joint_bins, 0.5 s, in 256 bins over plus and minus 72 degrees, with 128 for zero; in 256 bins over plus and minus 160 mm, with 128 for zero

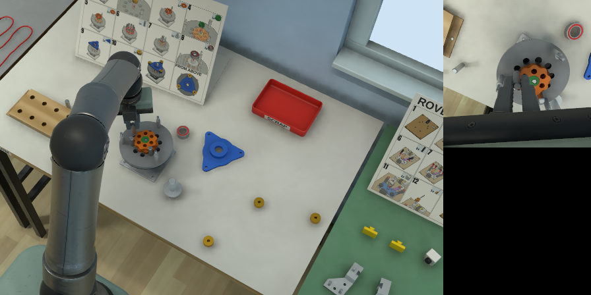R joints -4 19 18 109 -8 54 -11, 480 150 961, 0 -1 -100, 60 -80 0, 11. Torso joints 471. Base. Camera -184 -446 2303, 46 24 -86, 51 -86 3

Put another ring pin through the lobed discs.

128 130 128 131 128 123 128 0 128 128 128 128
